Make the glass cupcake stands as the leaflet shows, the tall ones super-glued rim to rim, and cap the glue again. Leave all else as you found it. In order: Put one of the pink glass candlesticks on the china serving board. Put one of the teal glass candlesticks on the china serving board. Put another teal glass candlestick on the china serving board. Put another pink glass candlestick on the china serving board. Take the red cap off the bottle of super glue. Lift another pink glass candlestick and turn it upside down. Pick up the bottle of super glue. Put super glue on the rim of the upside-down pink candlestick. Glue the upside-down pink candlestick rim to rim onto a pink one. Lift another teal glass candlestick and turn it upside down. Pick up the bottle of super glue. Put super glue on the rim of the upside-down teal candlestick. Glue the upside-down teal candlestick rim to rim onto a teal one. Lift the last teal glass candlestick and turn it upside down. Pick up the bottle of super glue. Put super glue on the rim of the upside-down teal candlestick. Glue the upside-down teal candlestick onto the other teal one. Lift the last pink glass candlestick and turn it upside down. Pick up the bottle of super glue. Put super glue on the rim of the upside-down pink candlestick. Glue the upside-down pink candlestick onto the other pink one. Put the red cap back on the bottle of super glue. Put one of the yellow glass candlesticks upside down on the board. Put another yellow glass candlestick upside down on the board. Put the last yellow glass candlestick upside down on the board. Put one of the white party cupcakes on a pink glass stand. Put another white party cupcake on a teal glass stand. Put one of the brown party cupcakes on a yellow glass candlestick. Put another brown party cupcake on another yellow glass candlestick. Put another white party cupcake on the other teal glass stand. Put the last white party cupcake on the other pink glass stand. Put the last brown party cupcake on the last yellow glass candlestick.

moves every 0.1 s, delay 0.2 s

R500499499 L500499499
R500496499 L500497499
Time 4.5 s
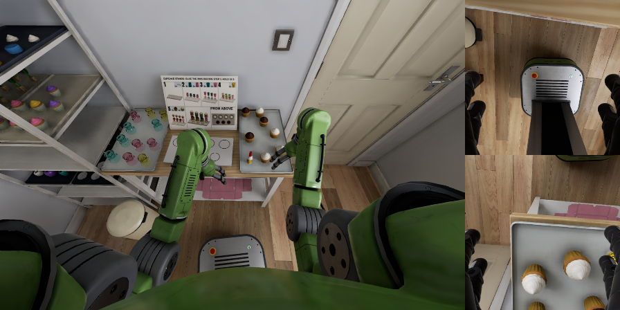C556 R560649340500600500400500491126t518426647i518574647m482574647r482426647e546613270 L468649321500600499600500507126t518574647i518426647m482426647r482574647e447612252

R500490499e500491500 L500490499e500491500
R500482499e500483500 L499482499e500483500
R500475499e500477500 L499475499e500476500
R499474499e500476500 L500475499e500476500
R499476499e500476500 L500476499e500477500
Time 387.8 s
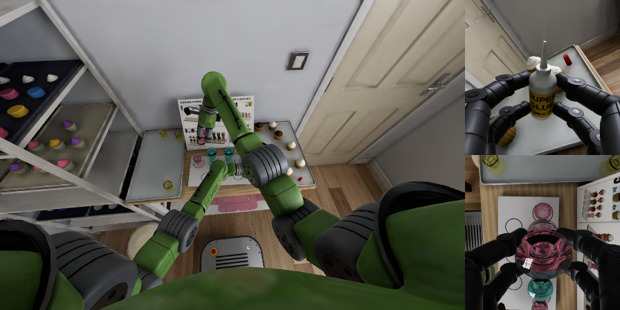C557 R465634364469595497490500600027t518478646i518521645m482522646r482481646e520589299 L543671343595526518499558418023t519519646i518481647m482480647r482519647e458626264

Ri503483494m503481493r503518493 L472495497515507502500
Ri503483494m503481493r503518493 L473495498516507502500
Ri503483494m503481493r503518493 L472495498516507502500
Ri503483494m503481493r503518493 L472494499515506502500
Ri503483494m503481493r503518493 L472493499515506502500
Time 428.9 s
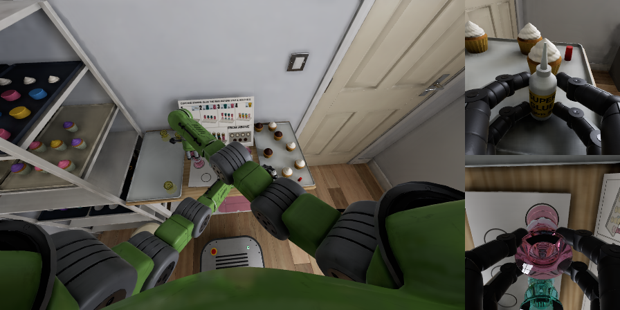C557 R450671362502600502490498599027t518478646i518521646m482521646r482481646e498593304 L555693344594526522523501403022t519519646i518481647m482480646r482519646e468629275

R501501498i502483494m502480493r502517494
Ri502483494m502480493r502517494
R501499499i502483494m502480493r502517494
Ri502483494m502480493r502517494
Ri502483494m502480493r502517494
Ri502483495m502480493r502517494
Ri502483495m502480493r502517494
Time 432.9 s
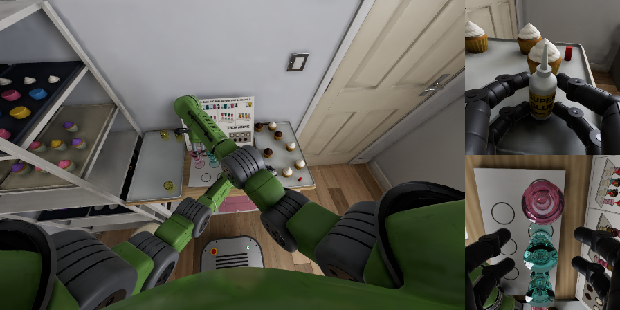C557 R465655363501600502489498599066t519459646i518541646m482541646r482459646e511595299 L555693344594526522523501403022t518519646i518481647m482480646r482519647e468629275

R556498500499498500500
R557499500499498500500
R557499500499498499500
R557501500499498499500
R556502500499498500500
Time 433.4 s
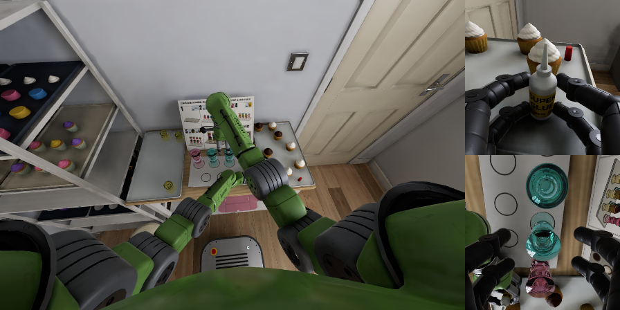C557 R493653363500600502486498599066t519459646i518541646m482541646r482459646e527601293 L555692344594526522523501403022t518519646i518481647m482480646r482519647e467629275

R556502500499498500500e523509496
R555501500499498500500
R555502497
R554503494499499499500
R554506490
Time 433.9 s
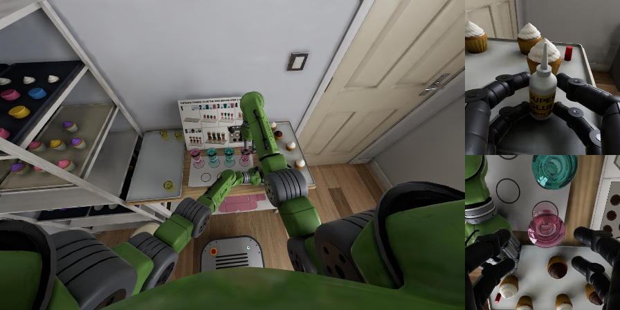C557 R523653364499600501482499598066t519459646i518541646m482541646r482459646e540605289 L555692345594526522523501403022t518519646i518481647m482480646r482519647e467629275

R553507488
R553510486
R553511486e517514489 Le500499501
R552512485
R552513485
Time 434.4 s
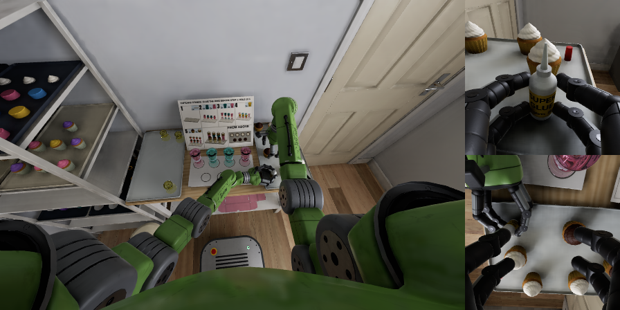C557 R551657358499600500482500598066t519459646i518541646m482541646r482459646e549609283 L555692344594526522523502403022t518519646i518481647m482480646r482519647e467628275

R552511484
R551510484
R549511484
R544514484
R535517483
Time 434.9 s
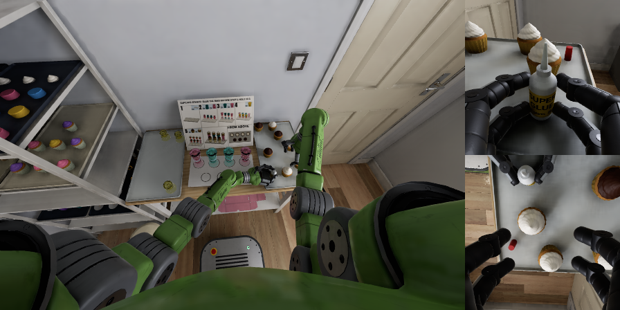C557 R579664351499600500482500598066t519459646i518541646m482541646r482459646e557614279 L555692345594526522523501403022t518519646i518481647m482480646r482519647e467628275

R526519482
R517521481
R511522482
R506522486 Lt501496499i499507498m499505499r499494498
R504520491 Li499507498m499505499r499494498
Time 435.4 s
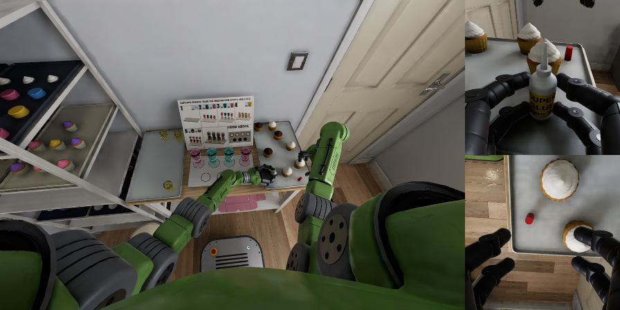C557 R594674342499600500482500598066t519459646i518541646m482541646r482459646e560620274 L554692345594526522523501403022t518519646i518481647m482480646r482519647e467628275

R502516495 Li499507498m499506499r499494498
R500512498 Li499507498m499506498r499494498
R499508499 Li499507498m499506498r499494498
R499504499 Li499507498m499505498r499494498
R499501499 Li499507498m499505499r499494498
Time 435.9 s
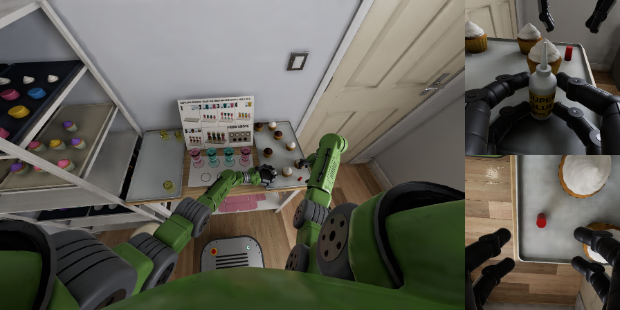C557 R596683339500600500482500598066t519459646i518541646m482541646r482459646e559623272 L554692345594526522523501403022t519519646i518481647m482480646r482519647e467628275

Li499507498m499505499r499494498
R499499499 Li499507498m499505499r499494498
Li499507498m499506498r499494498
Li499507498m499506498r499494498
Li499507498m499506498r499494498
Li499507498m499505499r499494498
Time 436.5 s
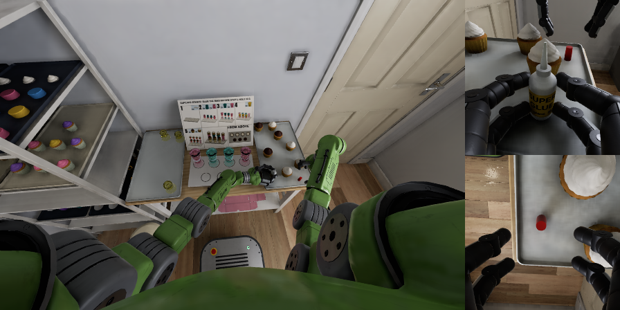C557 R596684339500600500482500598066t519459646i518541646m482541646r482459646e559623272 L554692345594526522523502403022t519519646i518481647m482480646r482519647e467628275

R498499499 Li499507498m499505499r499494498
Li499507498m499505499r499494498
Li499507498m499506498r499494498
Li499507498m499506498r499494498
Li499507498m499506498r499494498
Rt500506500i500494500m500494500r500506500 Li499507498m499505499r499494499
R500501499t500511500i500489500m500489500r500511500 Li499507498m499505499r499494499
R500503499t500512500i500488500m500488500r500512500
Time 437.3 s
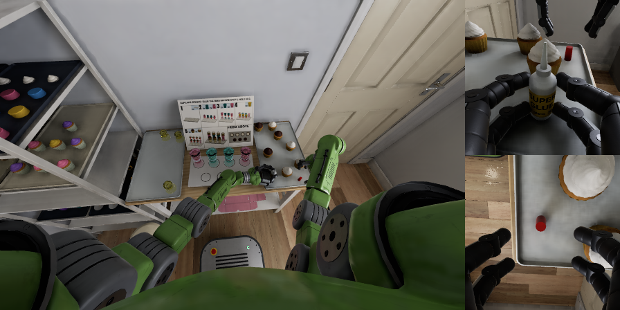C557 R596684339500600500482500598064t519460646i518540646m482540646r482460646e559623272 L554692345594526522523502403022t519519646i518481647m482480646r482519647e467628275

R500505499t500512500i500488500m500488500r500512500 Li499507498m499506498r499494498
R499508499t500507500i500489500m500489500r500511500
R499510499t500504499i500495499m500494499r500505499
R500511499t500501500i500500501m500499500r500500501 Li499507498m499505499r499494498
R500511499i500500501m500500501r500499500
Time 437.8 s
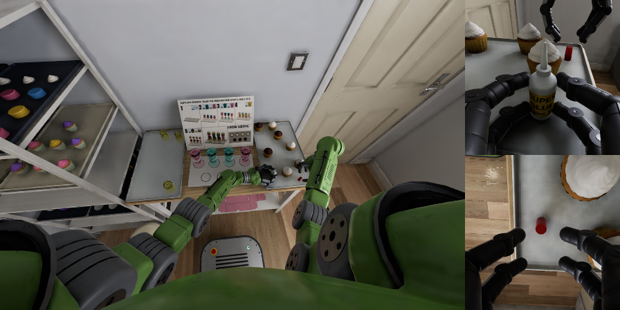C557 R596688339500600500482500598032t519476646i518524646m482524646r482477646e559624272 L554692345594526522523502403022t519519646i518481647m482480646r482519647e467628275

R499510499t500505499i500493499m500493499r500507499
R499509499t500501500i500498500m500498500r500502500
R499507499t500503500i500495499m500496499r500504500 Li499507498m499506498r499494498
R499504499t500507498i500490497m500490497r500509497
Rt500501500i500498500m500499500r500501500
